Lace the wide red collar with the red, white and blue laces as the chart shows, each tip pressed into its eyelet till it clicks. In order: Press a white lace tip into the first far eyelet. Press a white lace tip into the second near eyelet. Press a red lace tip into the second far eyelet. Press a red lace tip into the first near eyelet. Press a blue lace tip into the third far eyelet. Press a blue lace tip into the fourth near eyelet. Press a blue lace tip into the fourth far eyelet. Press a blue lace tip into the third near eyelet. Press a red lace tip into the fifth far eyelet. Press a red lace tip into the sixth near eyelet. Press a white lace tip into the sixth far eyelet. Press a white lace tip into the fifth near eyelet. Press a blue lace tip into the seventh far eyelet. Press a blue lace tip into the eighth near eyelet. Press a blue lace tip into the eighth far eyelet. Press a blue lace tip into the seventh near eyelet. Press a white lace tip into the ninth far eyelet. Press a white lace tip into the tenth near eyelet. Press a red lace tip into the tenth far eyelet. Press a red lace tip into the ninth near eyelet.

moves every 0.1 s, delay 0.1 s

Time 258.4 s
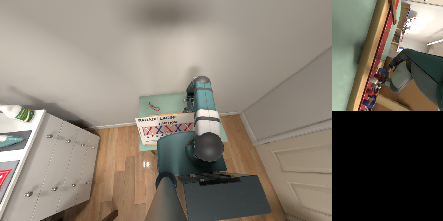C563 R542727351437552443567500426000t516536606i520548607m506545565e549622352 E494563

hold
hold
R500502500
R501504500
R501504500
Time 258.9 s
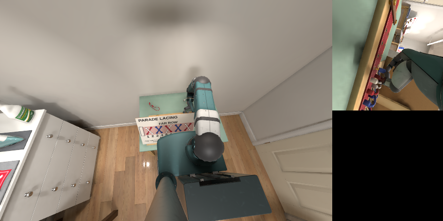C563 R542728351437552443567500426000t516536606i520548607m506545565e549623352 E494563

R500503500
R500502500
R500502500
Ri501496497
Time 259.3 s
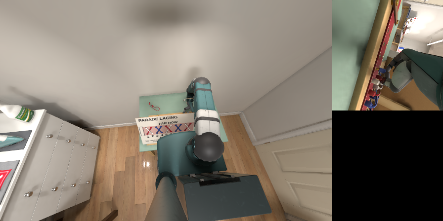C563 R542729351437552443567500426000t516536606i520548607m506545565e549624352 E494563

R500502501t502505498i501495497
R501501503i501495496m500500499
R501501505t502506498i501494496
R501501506t503507497i501493495m500500498
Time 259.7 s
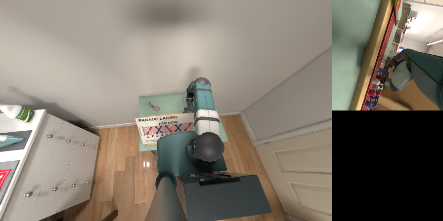C563 R542729351437552443567500426000t516536606i521548607m506545564e549624352 E494563

R501502506500500500500t503508497
R501502505
R501502505
hold
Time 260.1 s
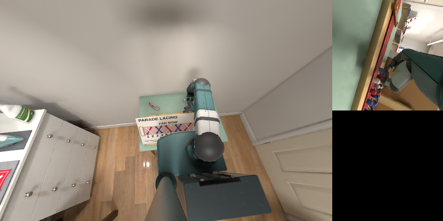C563 R542729353437552443567500426000t516536606i520549607m506545563e549626352 E494563

Rt502507497
hold
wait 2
R500502502
R499503502
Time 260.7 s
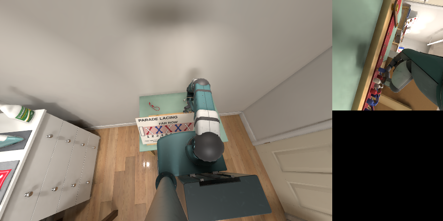C563 R542729354437552443567500426000t516536606i520549607m506545563e549626352 E494563

R499504501
R499505501
R500505500
R500504500
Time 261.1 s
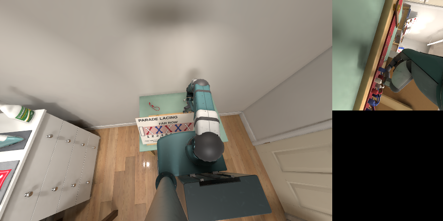C563 R542730354437552443567500426000t516536606i520549607m506545563e549627352 E494563

R500504501500500500500
R499506501
R500507501
hold
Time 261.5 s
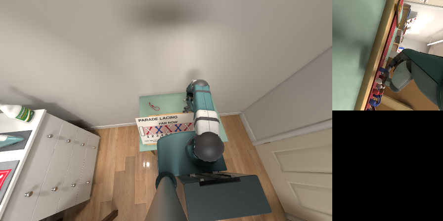C563 R542731354437552443567500426000t516537605i520549607m506545563e548628352 E494563

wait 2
Rt503505498i502493496m500500501
R500504500t502501500i500502499m500498503
R500502500t502495501i499511500m500500506
R500500501t502494502i498514501m500499507
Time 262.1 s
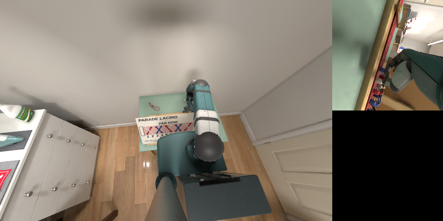C563 R542731354437553443567500426000t515537605i519551607m507544565e548628352 E494563

R502495501t503493502i498513501
R504488502499501500500i499506501m500500502
R506480504500502500500t501499500m500500502
R507476503501503498500t500501500i500499500m500500504
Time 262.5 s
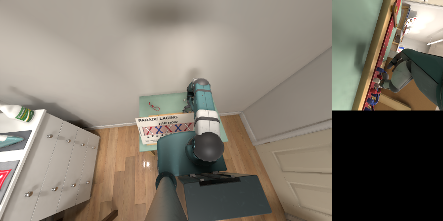C563 R543728355437552443566499425009t518529607i518564608m507543570e549626352 E494563

R512483490504509488500
R517492476508517476500
R519497469510522469500
R518499469510525468500
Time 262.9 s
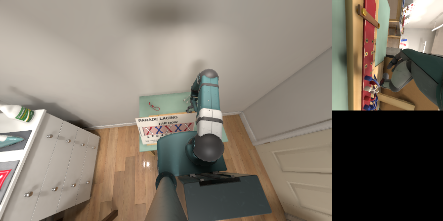C563 R549722349442571459551493415008t518531607i518564608m507543574e554610352 E494563

R517501470510527468500
R517502471509529469500
R515505475508528473500
R512509479507525477500
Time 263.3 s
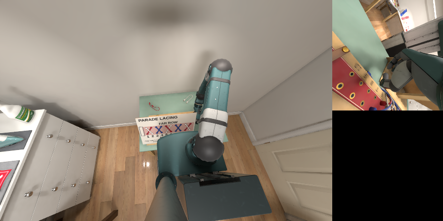C563 R558724338470595489509492401008t518531607i518564608m507543574e560592348 E494563

R508511485505519484500
R505510490503513490500
R502506494501507495500
hold
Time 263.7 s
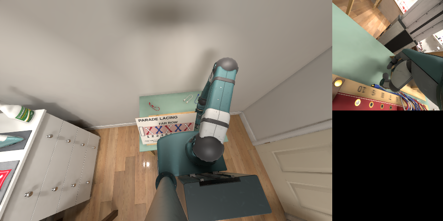C563 R563729333489599501483499401008t518531607i518564608m507543574e564589346 E494563

hold
hold
hold
hold
hold
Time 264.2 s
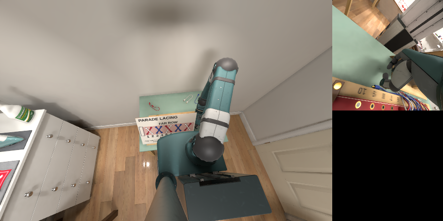C563 R562729332490599501482499402008t518531607i518564608m507543574e564589346 E494563

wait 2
R491494505500495501500
R480489511500489501500
R469493518501484502500
R465502520500482503500
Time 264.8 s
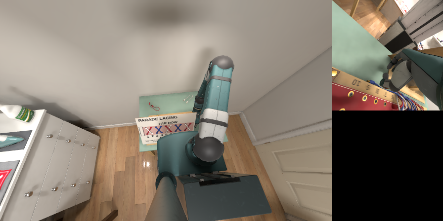C563 R557726335489599500493499400008t518531607i518564608m507543574e559587347 E494563

R473510516500485503500
R484513510500491502500
R495509504
hold
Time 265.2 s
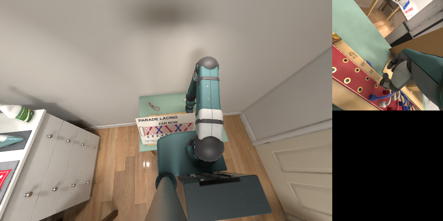C563 R546730341486599497511499401008t518531607i518564608m507543574e546591350 E494563

R501501500
hold
R501499501500499501500
R501493505497494506500
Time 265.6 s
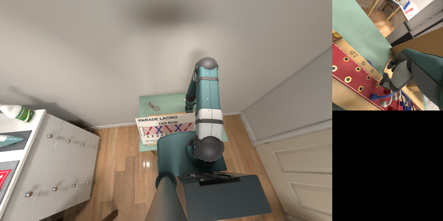C563 R546730341486599498511499401008t518531607i518564608m507543574e545592350 E494563

R501487512494488512500
R502488522490481521500
R502492531488476528500
R502499533488476531500
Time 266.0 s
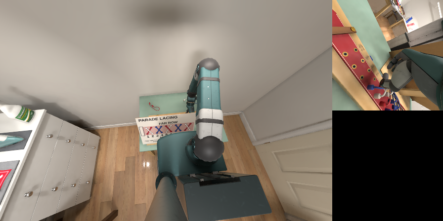C563 R546725348466593482533494406008t518531607i518564608m507543574e547593351 E494563

R501504530489480528500
R501507522492486522500
R501508514495491515500
R501505507498496507500
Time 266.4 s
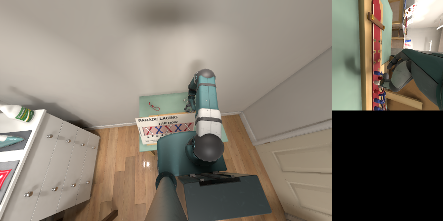C563 R546726358444572459557498418008t518531607i518564608m507543574e550610352 E494563

hold
hold
R500501499500500500500
Rt500504500i501495500
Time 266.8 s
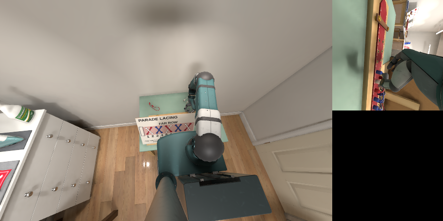C563 R546727359442569457559499419008t518531607i518564608m507543574e550615352 E494563

R496506496500499500500
R492510493500497500500i501495500
R490509492500497500500t500503499i501495499
R491505493500497500500i500495500
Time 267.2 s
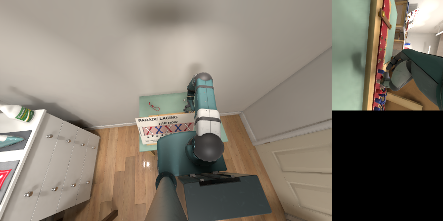C563 R543730357443569455561499421002t518534607i519559608m507543574e549616353 E494563

R495502495i500495500
R498501498t500497500i499500500
Rt500501499i501497498m500500499
Rt500504498i501495497m500500497
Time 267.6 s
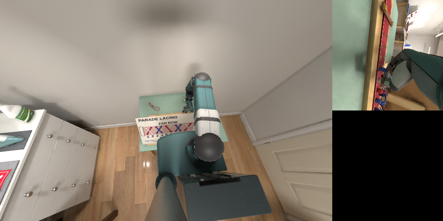C563 R541731355444569454563499422000t518535606i519555608m507543574e547616353 E494563

Rt500507497i501493496
Rm500500497
Rt500505498i501493497m500500497
Rt501505498m500500497
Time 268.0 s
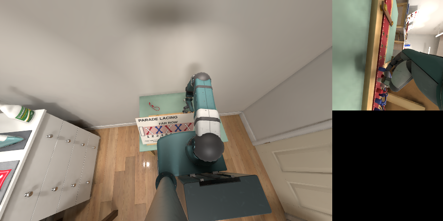C563 R541731355444569454563499422000t518538605i519554607m507543571e547616353 E494563

Rm500500497
Rt501506497m500500497
Ri502493496m500500497
Rm500500497
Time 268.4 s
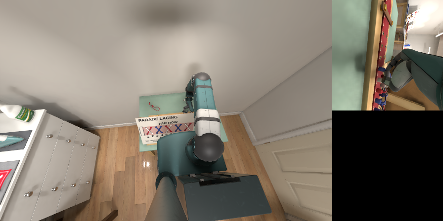C563 R541730355444569454563499422000t518538606i519553608m507544567e547616353 E494563

Ri501493496m500500497
hold
Rm500501498
Rt501506497
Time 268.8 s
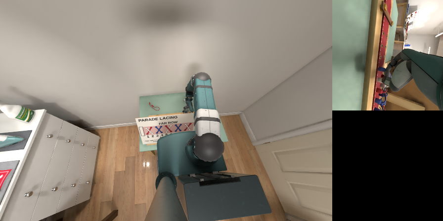C563 R541730355444569454563499422000t517538605i519553608m507544564e547616353 E494563

hold
R500499502
R500498502
R500496501
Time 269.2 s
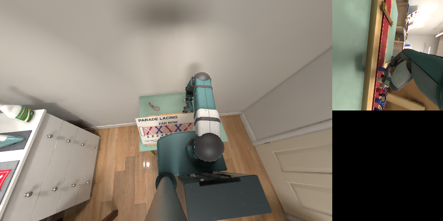C563 R541730355444569454563499422000t518539606i519553608m507545563e547616353 E494563

R500495501i502493496
R500494500
R500493500i501493496
R500492501t500507496i500492495
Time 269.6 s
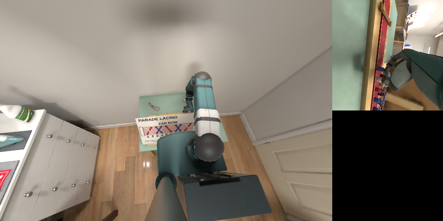C563 R541729355444569454563499422000t519538606i521553608m507545563e547615353 E494563

R500492501
R500492500t500506497i501493496
R500491499
R500489500
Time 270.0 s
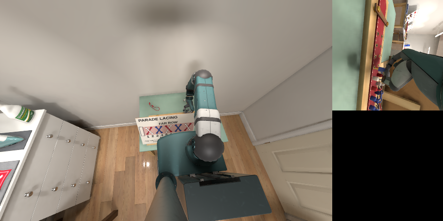C563 R542725355444569454563499422000t518539606i520551607m507545563e547612353 E494563

R500487500
R500488500
R500489500
hold
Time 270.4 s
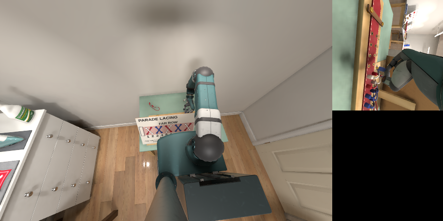C563 R542720355444569454563500422000t518539606i519551607m507545563e547607353 E494563

R500498500
hold
hold
R505487497500502500500
R512474492500504500500
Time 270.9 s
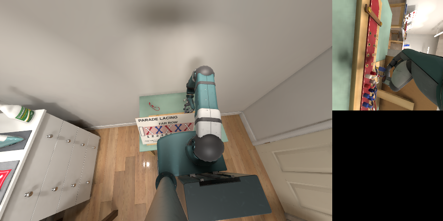C563 R542719355444569454563499422000t518539606i519551607m507545563e547605353 E494563

R525470480500509500500t501506497
R535473470500513500500
R536470469500514500500
R531463473500513500500
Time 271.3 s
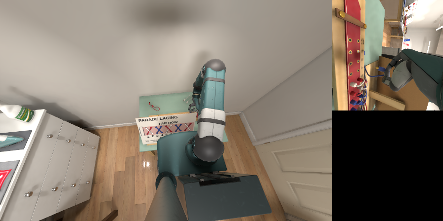C563 R551708348438569462553500415000t518539606i519551607m507545563e557592349 E494563

R517453484499508500500
R506447493499503500500
R502452497499502500500
R506461494499503500500
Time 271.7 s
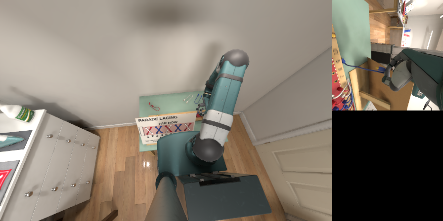C563 R560690341434569471541500409000t518539606i519551607m507545563e565574340 E494563

R513473489499506500500
R519483484499509501500
R522492481499510501500
R523498480500511500500
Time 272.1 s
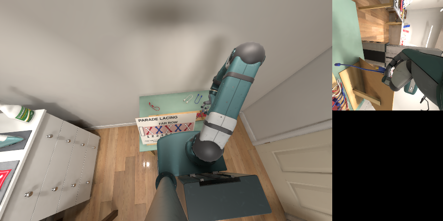C563 R565678336432569476533500406000t518539606i519551607m507545563e569564332 E494563

R523500481500512500500
R522500480499512500500
R521500481499511500500
R520503483500511500500
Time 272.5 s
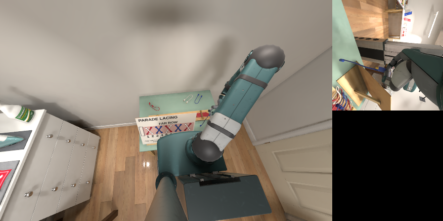C563 R575677328428569488516500401000t518539606i519551607m507545563e579562324 E494563

R515516487500508499500
R506531494
R490539510500495500500
R474539524500486500500
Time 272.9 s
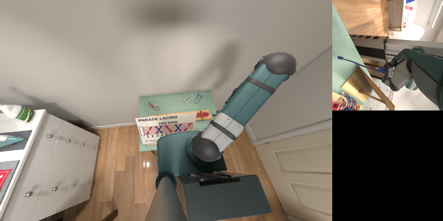C563 R581683323427569497504500400000t518539606i519551607m507545563e587566322 E494563

R461533534500480499500
R456526537500478499500
R456524537501479499500
R458526536501480500500
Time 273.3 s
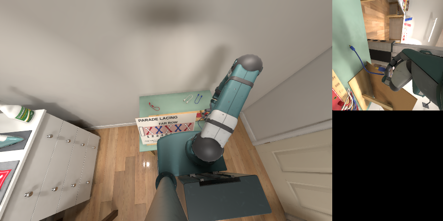C563 R567698334431569478529499404000t518539606i519551607m507545563e575579338 E494563

R459528536501481500500
R460530534500483500500
R464536524501486500500
R470542514501489500500
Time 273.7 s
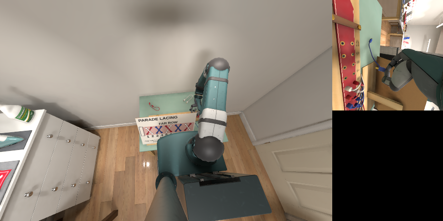C563 R549709349439569460554499416000t518539606i519551607m507545563e555593349 E494563

R483538506501494500500
R494528502501498500500
R500515501
hold
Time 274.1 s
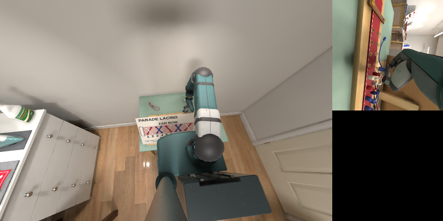C563 R540725352444569453563499423000t518539606i519551607m507545563e546609353 E494563

hold
hold
hold
hold
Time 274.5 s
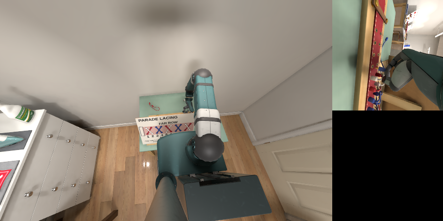C563 R541726352444569454563499423000t518539605i519551607m507545563e546610353 E494563

R501500500
hold
hold
hold
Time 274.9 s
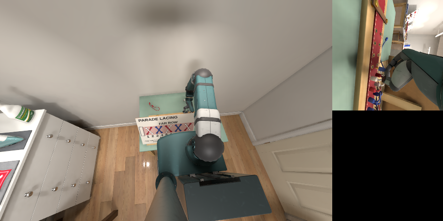C563 R541726352444569454563500422000t518539605i519551607m507545563e546610353 E494563

hold
hold
hold
hold
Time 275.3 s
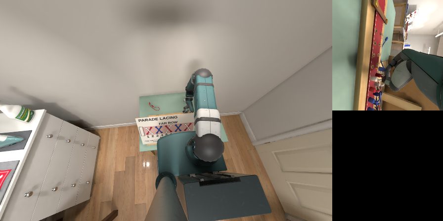C563 R541726352444569454563500422000t518539605i519551607m507545563e546610353 E494563

hold
hold
hold
hold
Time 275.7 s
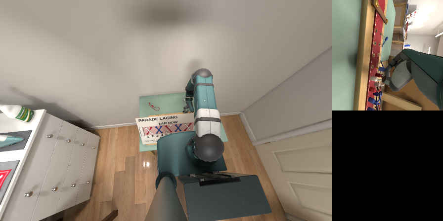C563 R541726352444569454563500422000t518539605i519551607m507545563e546610353 E494563

hold
hold
hold
hold
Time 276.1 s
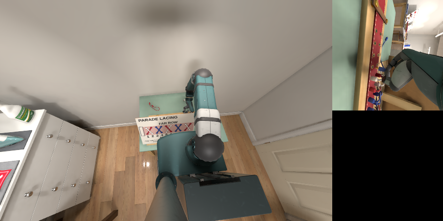C563 R541726352444569454563500422000t518539605i519551607m507545563e546610353 E494563

hold
hold
hold
hold
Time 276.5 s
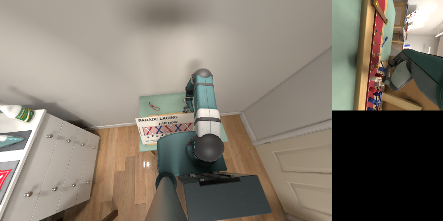C563 R541726352444569454563500422000t518539605i519551607m507545563e546610353 E494563

hold
hold
hold
hold
